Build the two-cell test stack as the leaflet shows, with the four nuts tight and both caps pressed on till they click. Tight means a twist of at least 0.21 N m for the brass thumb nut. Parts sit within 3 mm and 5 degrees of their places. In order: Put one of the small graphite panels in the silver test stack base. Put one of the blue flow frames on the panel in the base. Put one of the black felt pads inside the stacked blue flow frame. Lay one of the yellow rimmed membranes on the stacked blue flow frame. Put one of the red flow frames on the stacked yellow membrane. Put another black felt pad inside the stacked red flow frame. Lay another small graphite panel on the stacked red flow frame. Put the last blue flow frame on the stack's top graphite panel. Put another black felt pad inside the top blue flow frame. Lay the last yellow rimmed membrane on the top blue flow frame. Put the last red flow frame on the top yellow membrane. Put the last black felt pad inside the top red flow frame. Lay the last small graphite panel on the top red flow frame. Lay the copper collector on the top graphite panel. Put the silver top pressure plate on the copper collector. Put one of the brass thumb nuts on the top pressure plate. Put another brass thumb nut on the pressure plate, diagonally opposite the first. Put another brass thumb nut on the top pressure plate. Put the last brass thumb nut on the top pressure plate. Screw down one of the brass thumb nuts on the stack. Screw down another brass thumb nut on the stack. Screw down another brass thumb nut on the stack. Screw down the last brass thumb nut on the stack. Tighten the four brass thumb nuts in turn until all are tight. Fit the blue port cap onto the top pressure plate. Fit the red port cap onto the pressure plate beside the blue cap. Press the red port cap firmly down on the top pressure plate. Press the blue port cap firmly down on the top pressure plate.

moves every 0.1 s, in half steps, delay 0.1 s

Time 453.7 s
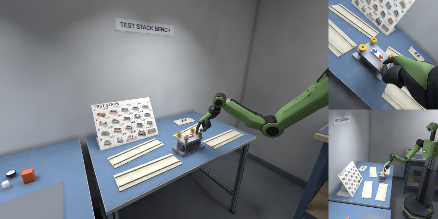C519 R570607450518595476441530575000t533578594i532618618m505540564r490537559e641582421

R524490515500520500500i496494502
R509482510500512500500i498494502
R499472506
R488472495500492500500
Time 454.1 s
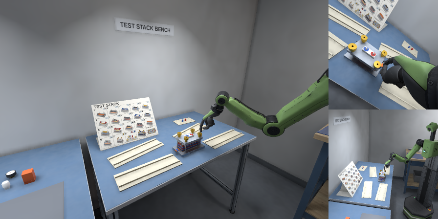C519 R573603452516595475449530581000t533578594i529610621m505540564r490537559e642581423

R468478477500472500500
R452486462500456500500
R444494456500452500500
R440498457500454500500
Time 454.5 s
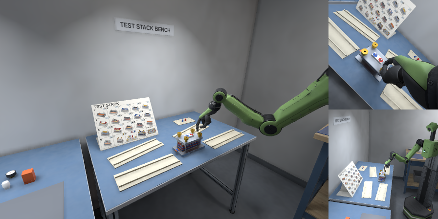C519 R565600446522595480429530564000t533578594i528610621m505540564r490537559e634578419

R438500457500456500500
R438504455500458500500
R436508456500460500500
R446512463500470500500
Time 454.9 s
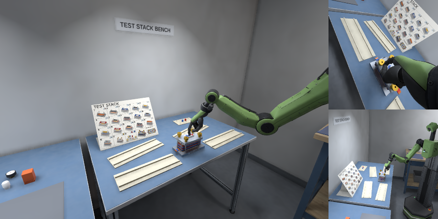C519 R552601437528595488413531538000t533578594i528610621m505540564r490537559e624573413

R473520480500486502500
R495524495
R502522501
R500514508500504500500
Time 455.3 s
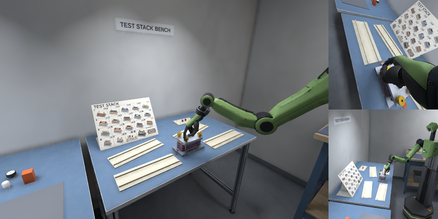C519 R548606435528595490410530532000t533578594i528610621m505540564r490537559e623573411

R494506518500510500500
R494500528500516500500
R508500535500520500500i500499501
R523500536500522500500
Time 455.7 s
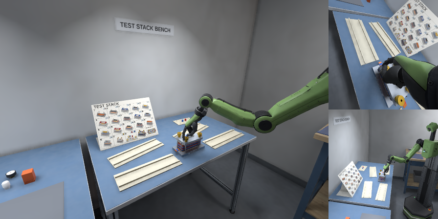C519 R547606439527595487414530541000t533578594i533613620m505540564r490537559e623571414

R536500529500520500500i497498501
R538502512i496495502
R530502487500498500500i497494503
R512500471500488500500
